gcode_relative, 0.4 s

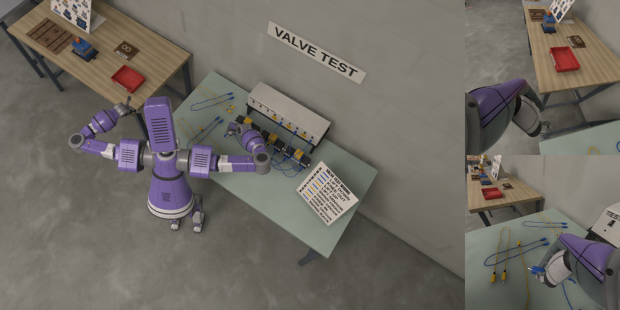R 346 -287 196, -25 38 -89, 96 17 -20, 1, tips 15 35 124, 16 58 125, 7 45 63, -10 42 56. L 420 300 244, 30 -54 -79, -38 -82 42, 13, tips 15 -27 124, 15 -67 125, 7 -43 74, -10 -40 66. Base. Camera -686 -384 2198, 41 2 -91, 11 -99 2

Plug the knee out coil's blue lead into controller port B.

T1 G91 G1 X51.1 Y-29.2 Z23.0 A-0.9 B2.9 C-26.3 S0.3
